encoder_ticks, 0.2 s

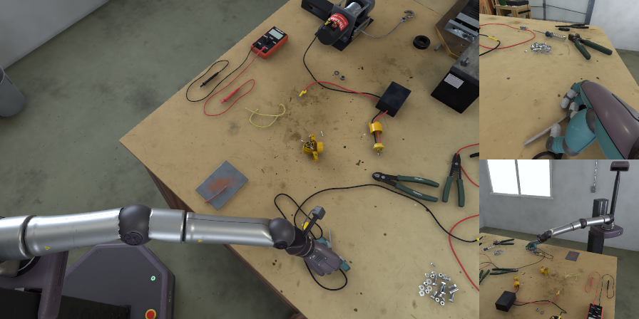R joints 86 88 -31 14 9 33 73, 41 -869 -2, 29 -46 -84, -80 -60 5, 18, tips 18 24 106, 17 71 107, 6 44 74, -10 40 66, -21 39 60. Torso joints 705. Camera -154 -597 1036, 44 -1 -90, -4 -100 -1
3030,3045,1698,2203,2155,2425,2881,18,18,24,106,17,71,107,6,44,74,-10,40,66,-21,39,60,705

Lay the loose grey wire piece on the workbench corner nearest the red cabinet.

3035,3052,1707,2191,2161,2436,2875,14,17,27,107,18,67,107,7,44,74,-10,40,66,-21,39,60,705
